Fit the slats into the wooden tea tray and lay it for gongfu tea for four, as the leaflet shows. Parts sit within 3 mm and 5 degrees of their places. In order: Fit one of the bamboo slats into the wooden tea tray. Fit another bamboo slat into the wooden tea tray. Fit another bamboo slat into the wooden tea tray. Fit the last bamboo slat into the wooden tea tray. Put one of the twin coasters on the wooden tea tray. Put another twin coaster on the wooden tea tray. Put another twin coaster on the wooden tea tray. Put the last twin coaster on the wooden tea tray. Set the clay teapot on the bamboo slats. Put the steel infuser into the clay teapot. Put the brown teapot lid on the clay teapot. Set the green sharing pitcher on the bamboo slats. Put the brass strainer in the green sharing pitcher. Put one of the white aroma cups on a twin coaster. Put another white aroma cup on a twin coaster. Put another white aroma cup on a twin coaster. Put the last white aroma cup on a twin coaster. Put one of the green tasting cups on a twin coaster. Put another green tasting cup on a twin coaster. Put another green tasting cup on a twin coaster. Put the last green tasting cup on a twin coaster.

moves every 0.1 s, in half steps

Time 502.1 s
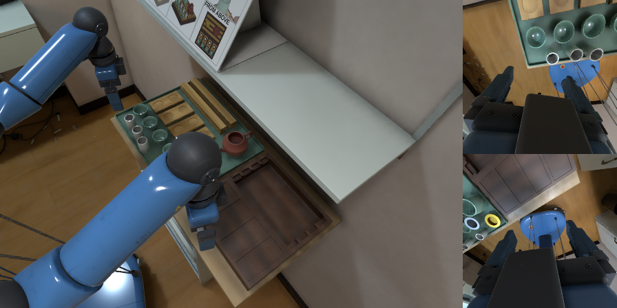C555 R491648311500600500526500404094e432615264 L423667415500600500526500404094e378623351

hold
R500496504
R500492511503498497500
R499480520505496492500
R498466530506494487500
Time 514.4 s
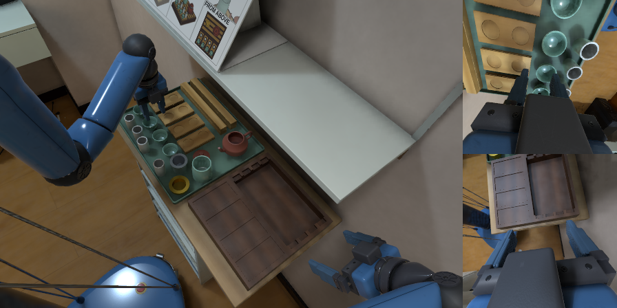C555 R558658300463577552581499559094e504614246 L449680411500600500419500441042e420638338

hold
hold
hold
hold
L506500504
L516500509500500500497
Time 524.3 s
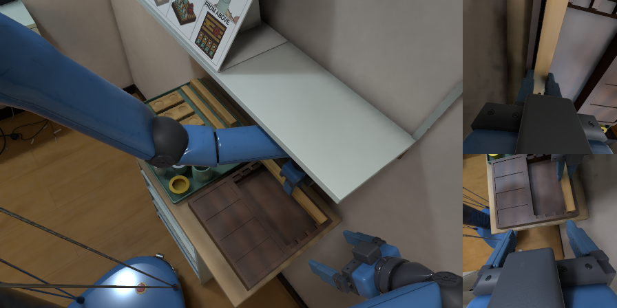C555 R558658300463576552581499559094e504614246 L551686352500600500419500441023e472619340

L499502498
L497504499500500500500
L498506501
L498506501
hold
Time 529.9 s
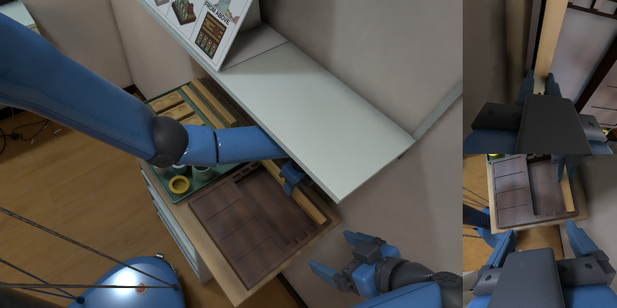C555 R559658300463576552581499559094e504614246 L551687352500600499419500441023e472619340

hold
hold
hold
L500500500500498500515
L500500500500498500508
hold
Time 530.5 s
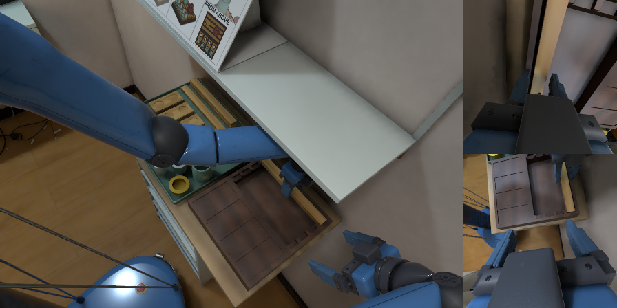C555 R558658300463576552581499559094e504614246 L551688352500600499420500441038e472619340

L498500501500500500495
hold
hold
hold
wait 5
L500490500500502500503
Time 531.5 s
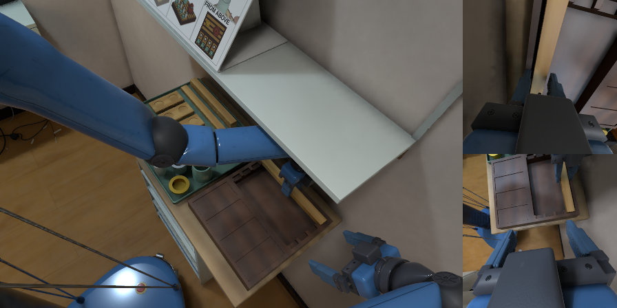C555 R558658300463576552581499559094e504614246 L551688352500600499420500441033e472619340

L499482503502502499503
L491476512504500499503
L480474522507500495500
L466478540509500488500
L451484558512500485500
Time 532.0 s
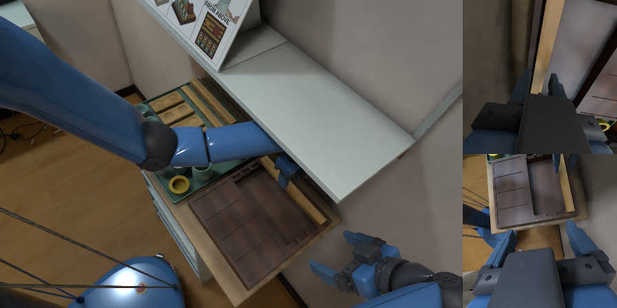C555 R559658300462576552581500559094e504614246 L547682357505600503419506441036e465624340

L445486565513500483500
L444488568513500483500
L443492570509500490500
L445494569503500497500
L445496569
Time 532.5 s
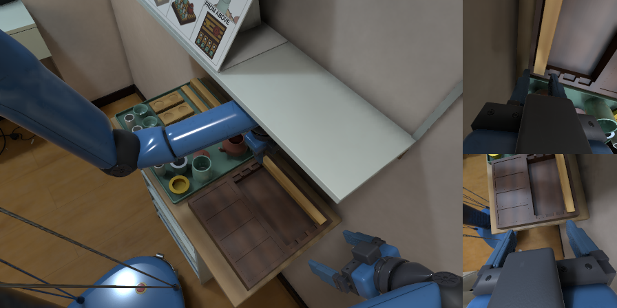C555 R558658300463576552581499559094e504614246 L531678376517598512421520443036e447632342

L444498568
L442498568
L440498569
L445498571
L453498575501500502500
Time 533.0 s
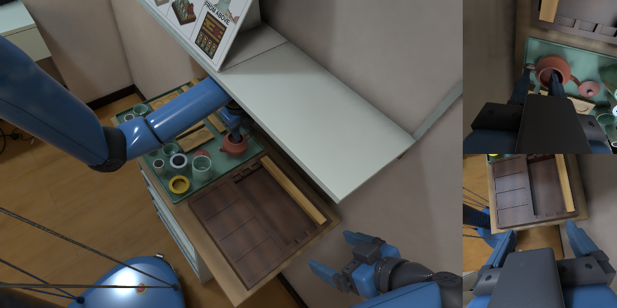C555 R558658300463576552581499559094e504614246 L516678395517598511421520442036e440634346

L457502580499500503500
L459506581498500505500
L462506582498500505500
L463506580496500508500
L462512576493500511500
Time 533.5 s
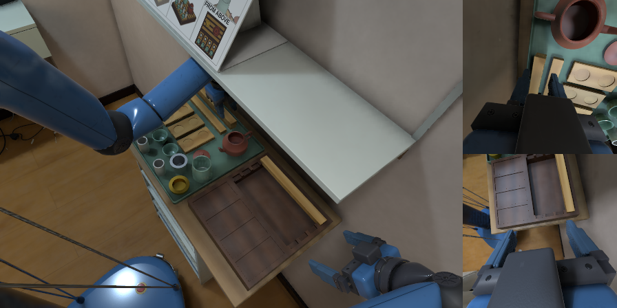C555 R559658300463576552581499559094e504614246 L505679417512599508420515442036e441631356

L460518572492500514500
L462518570490498514500
L464514564492498514500
L473516548495500508500
L483518528498500505500
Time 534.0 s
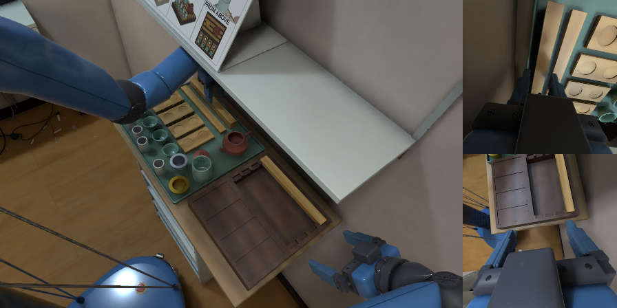C555 R559658300463577552581499559094e504614246 L495685435501600500419501441036e446624371

L490518512
L494518502
L497516499
L497514499
hold
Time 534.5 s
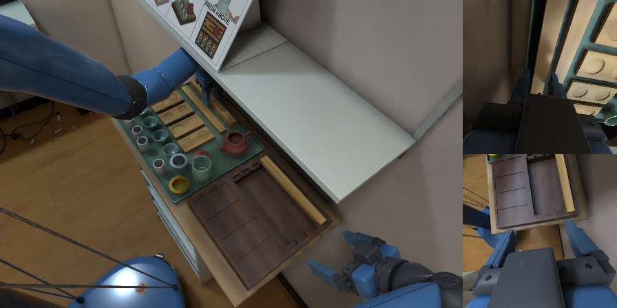C555 R558658300463576552581499559094e504614246 L493690436500600500419500441036e447623372

hold
L499500498500500500495
L499500498
hold
L500498500
L500498500500500500495
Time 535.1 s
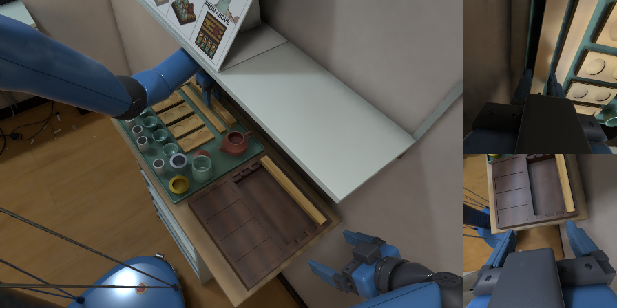C555 R558658300463576552581499559094e504614246 L493690436500600500419500441031e447623372

hold
L500500500500500500495
hold
L500500500500500500495
hold
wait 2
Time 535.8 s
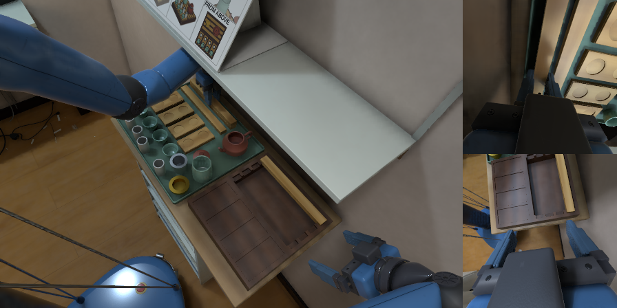C555 R558658300463576552581499559094e504614246 L493690436500600500419500441023e447623372

L500492500
L500484500501500497505
L502478499503500497500
L502476499504500494500
L500474494510500486500
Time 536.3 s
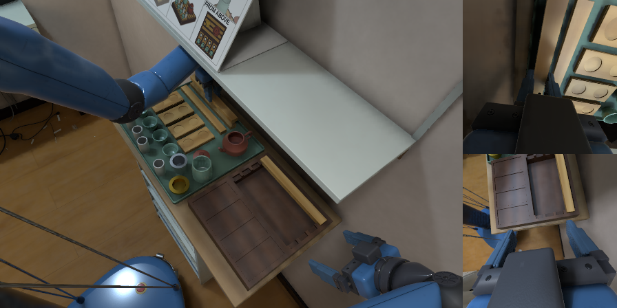C555 R559658300462577552581500559094e504614246 L494685436504600503419505441023e445624370

L498472490514500480500
L498472488517500477500
L500470487518500474500
L503472484517500477500
L508474480516500479500
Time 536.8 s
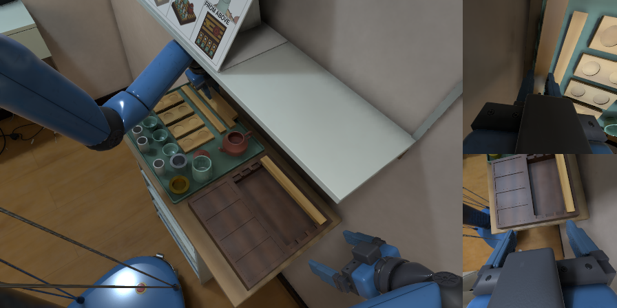C555 R558658300463576552581499559094e504614246 L494677433525595519423532444023e435632358

L518482461510500486500
L527490441504500492500
L530494431
L529496429
L529498428
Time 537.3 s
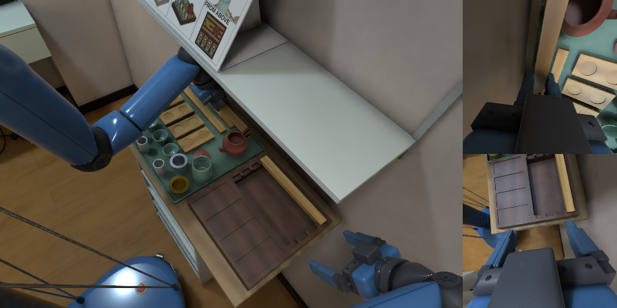C555 R559658300462577552581499559094e504614246 L501675416530593522425537445023e430636346

L526498426
L531498427
L534498430
L536496431
L539496432
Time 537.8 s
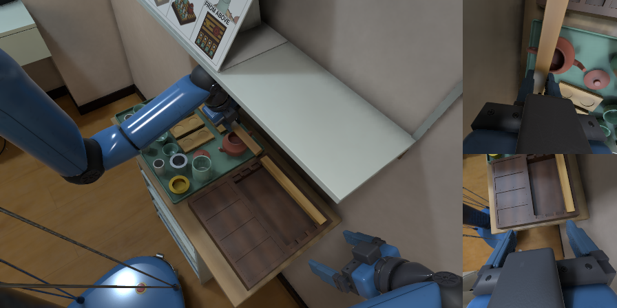C555 R558658300463577552581499559094e504614246 L511674396530593522425537445023e428637339

L541498432
L542500429
L540502430
L538500430
L538500430500500500500
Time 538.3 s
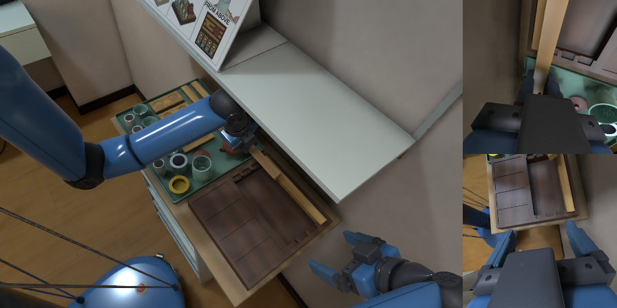C555 R558658300463577552581499559094e504614246 L522674377530593522425537445023e431637337

L539500432
L540500434
L540500434498502501500
L538502441496500506500
L537508450491500512500
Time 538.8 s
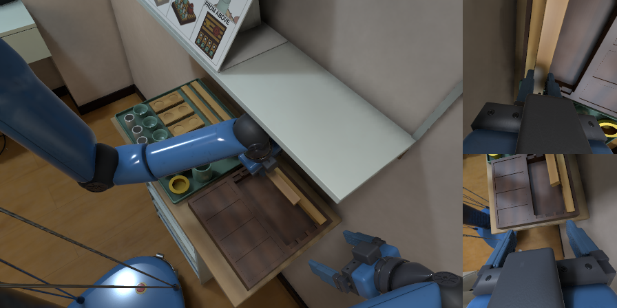C555 R558658300463577552581499559094e504614246 L533675359527594521424534444023e438636335

L534514460485500518500
L530518466483500523500
L529516468482500526500
L525514469481500524500
L521514475485500518500
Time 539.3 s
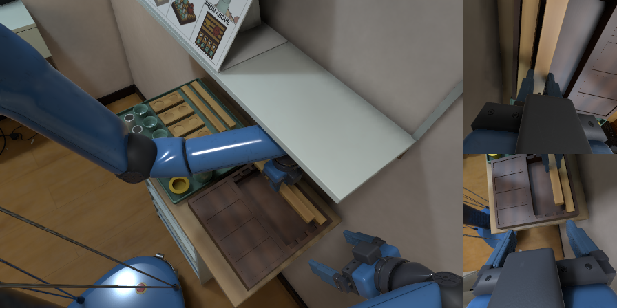C555 R559658300463577552581499559094e504614246 L541680350506600505420507441023e457629337

L517514481488500515500
L510512486493500509500
L505510492497500503500
L503510497
L503508497
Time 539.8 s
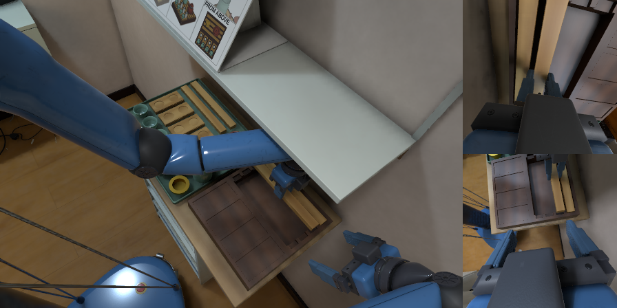C555 R558658300463577552581499559094e504614246 L544684347500600501419500441023e464625337

hold
hold
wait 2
L500502500
L502504499
L503506497
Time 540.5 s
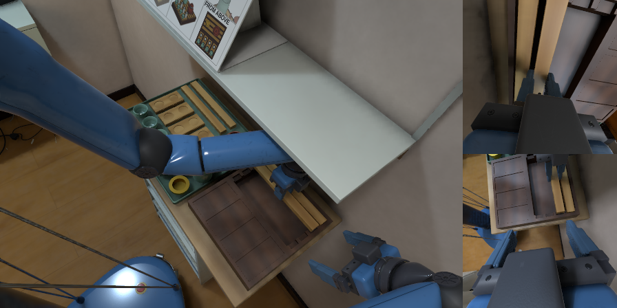C555 R558658300463577552581499559094e504614246 L544685347500600501419500441023e465624337

L503506497
hold
hold
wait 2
L497500499
hold
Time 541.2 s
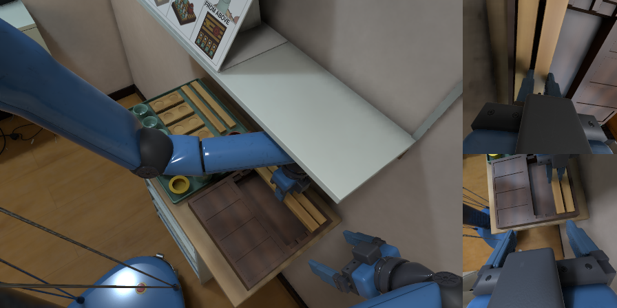C555 R558658300463577552581499559094e504614246 L544686347500600501419500441023e465624337

L498500501
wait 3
L497500499
L497502499
L499504498
L499504498498500501500
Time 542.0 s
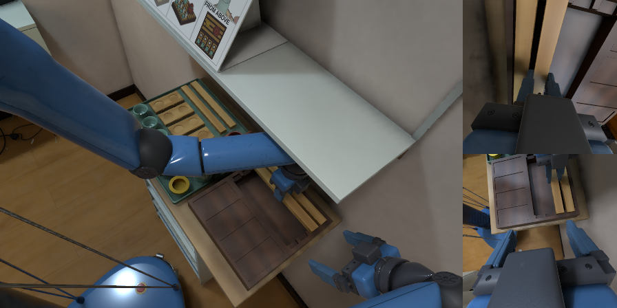C555 R558658300463577552581499559094e504614246 L544686347500600501419500441023e465624337

hold
hold
hold
hold
L497500499497502499500
L497502499
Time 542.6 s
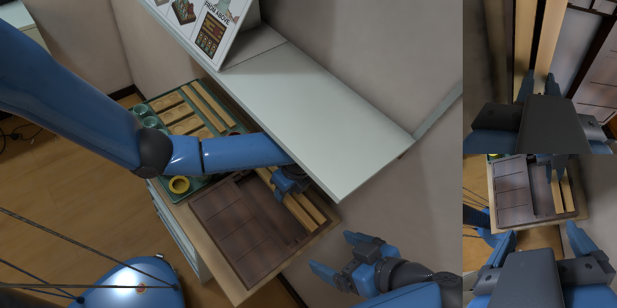C555 R559658300462576552581499559094e504614246 L544686347500600500419500441023e465624337

L499502498
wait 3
L497498499
L497496497
hold
L497496497497500499500
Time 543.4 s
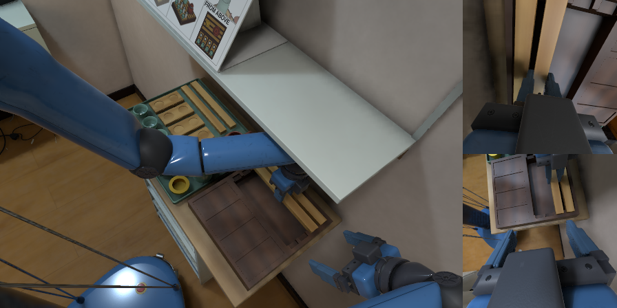C555 R559658300462576552581500559094e504614246 L544687346500600500419500442023e464625337

hold
hold
L497498499500500500515
L497498499501500502504
hold
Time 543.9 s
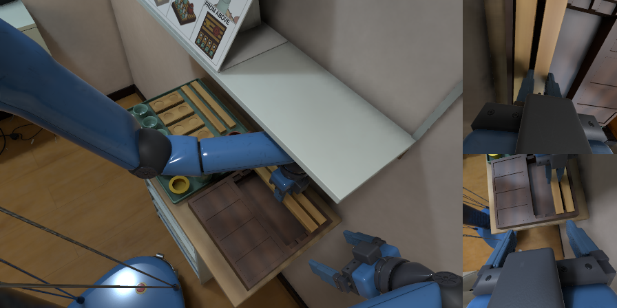C555 R559658300462576552581500559094e504614246 L544686346501600500419500442023e464625337

hold
L503500501499500498495
L500502500498500501495
hold
hold
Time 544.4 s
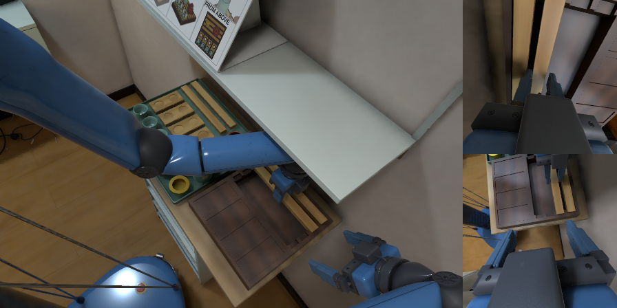C555 R559658300462577552581500559094e504614246 L544687346500600499419500442027e464625337

hold
L497498499
hold
hold
L496494500
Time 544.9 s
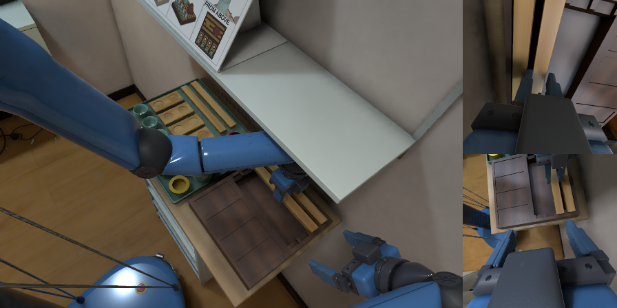C555 R559658300462576552581499559094e504614246 L544686346500600499419500442027e464625337

L494486502502500499504
L489482510504500499500
L483480519505500496503
L473482538507500491500
L463484556510500486500
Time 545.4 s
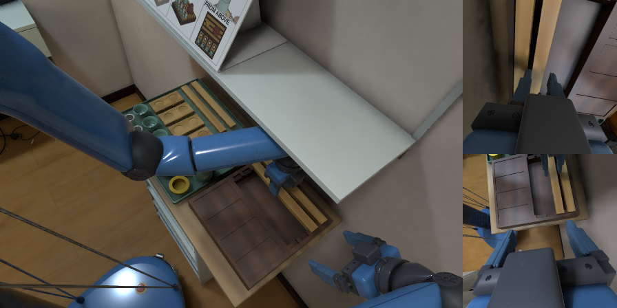C555 R558658300462576552581499559094e504614246 L540682351504600503419505442031e459628337

L454484566513500483500
L449484570513500483500
L450488572509500488505
L452494573504500494500
L450496574
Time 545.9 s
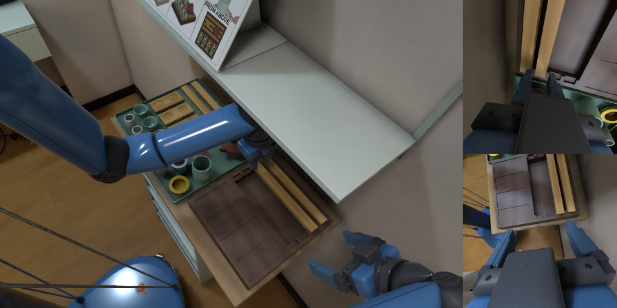C555 R558658300463576552581499559094e504614246 L528679368516598511420520443030e442634339

L448496574
L448494572502500499497
L450494572
L451498569501498502500
L451502569
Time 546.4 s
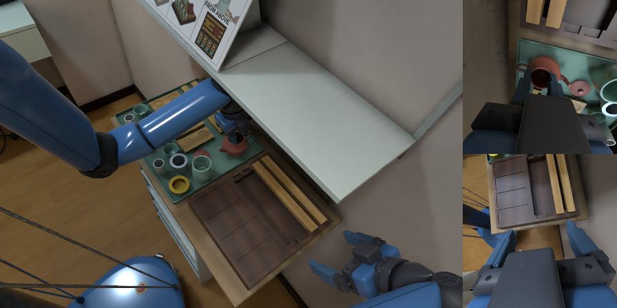C555 R558658300463576552581499559094e504614246 L513677390517598512421521443032e436635343

L450504574499500503500
L450504578497500503500
L449504576498500505500
L447508571496500508500
L449512565493500511500
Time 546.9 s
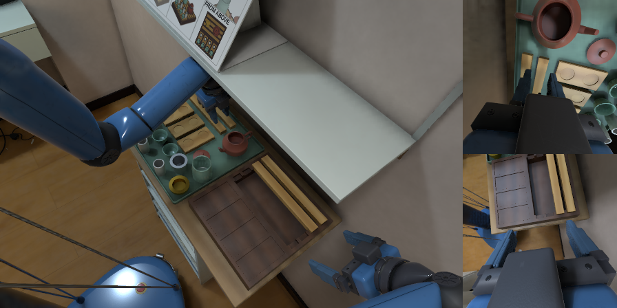C555 R558658300463576552581499559094e504614246 L499679411513599509420516442032e435634350

L451518565492500514500
L451524565492500514500
L453528562492500514500
L464532552493500511500
L477532536496500508500
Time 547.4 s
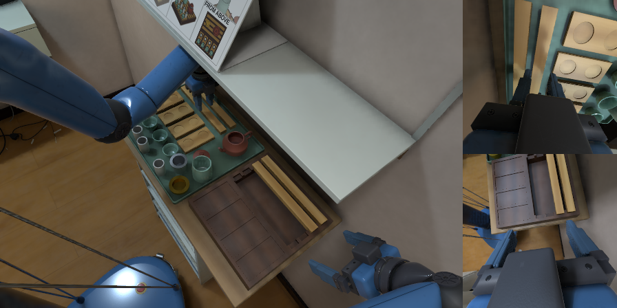C555 R558658300463577552581499559094e504614246 L486686428502600500419501442032e439630362

L488526519
L498518505
L500514500
L498512501
L498510501
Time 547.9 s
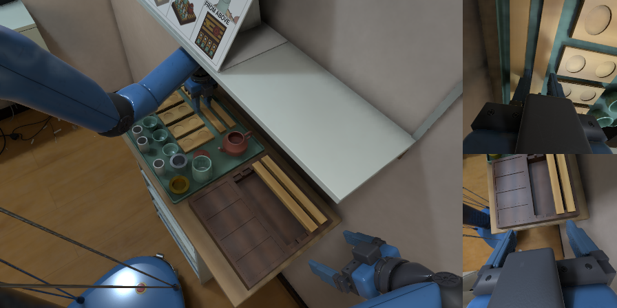C555 R558658300463576552581499559094e504614246 L485692430500600500419500442032e440629365

L500510500
hold
L500500500
L500498500500500500495
hold
hold
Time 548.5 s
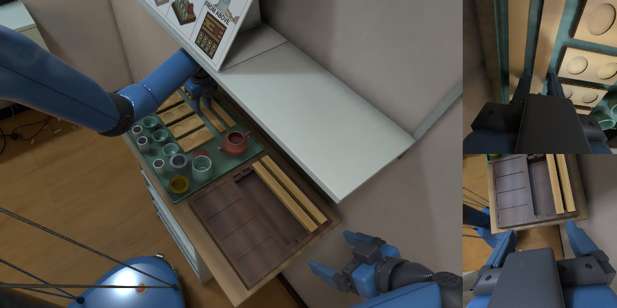C555 R558658300463576552581499559094e504614246 L485693431500600500419500442032e440629365

hold
hold
L500500500500500500495
hold
L500500500500500500495
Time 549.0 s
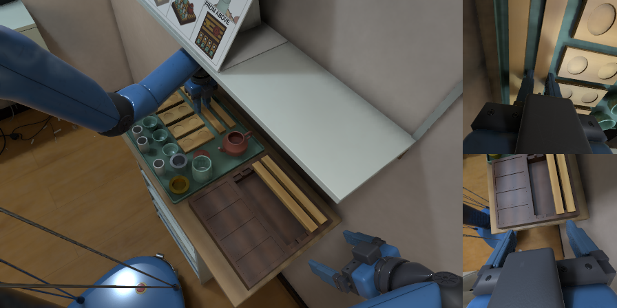C555 R558658300463577552581499559094e504614246 L485693431500600500419500442023e440629365

hold
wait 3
L500492500
L500484500
L499476498503500497500
L499472496505500492500
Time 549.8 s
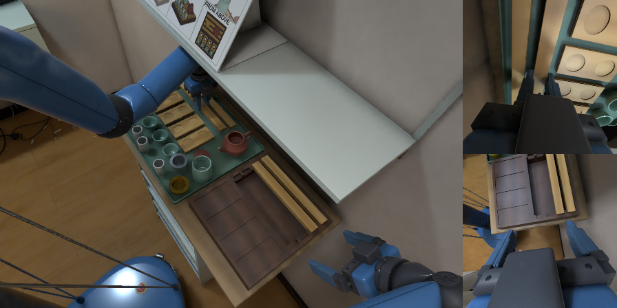C555 R559658300462577552581500559094e504614246 L485690430502600502419502442023e439629364

L500468494510500486500
L499464492514500480500
L500464489515500477500
L502464489517500477500
L503464486517500477500
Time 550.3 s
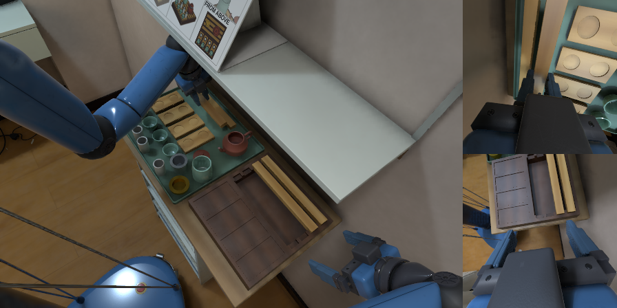C555 R558658300462576552581499559094e504614246 L485680428521596516422526444023e431634353

L505466479515500477500
L515476460512500485500
L526486444504500494500
L533492433501500497500
L534494430
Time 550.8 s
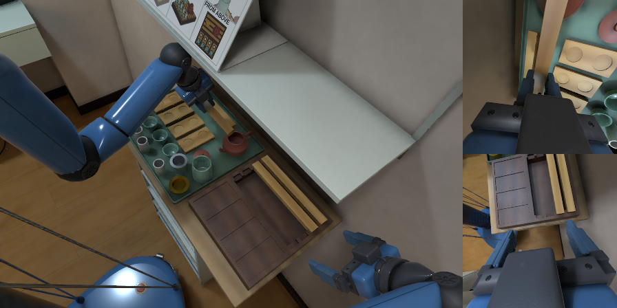C555 R558658300463577552581499559094e504614246 L491675414530593522425538446023e425637341

L534496430
L532496431
L533500433
L535504434
L537504433
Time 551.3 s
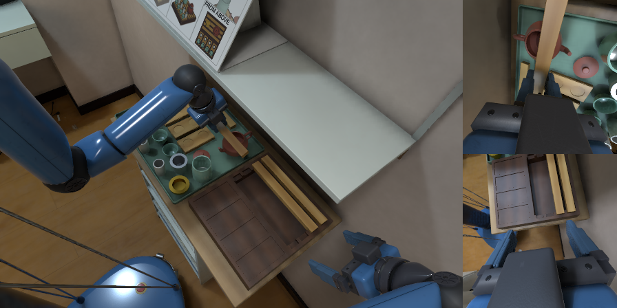C555 R558658300463577552581499559094e504614246 L501675395530593522425537446023e421638335

L539502432
L542502429
L541504427
L540502428
L538498430
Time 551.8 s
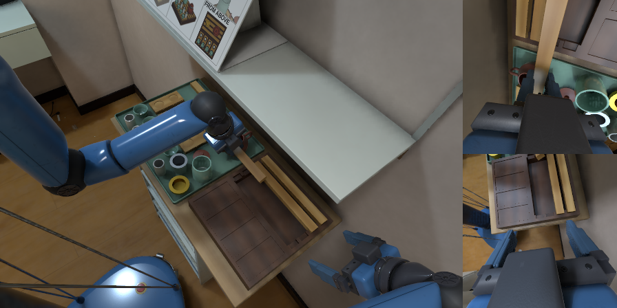C555 R558658300463577552581499559094e504614246 L512676375530593523425538446023e422638333

L539494432
L540492434
L542496435
L543500437
L541504442496502506500
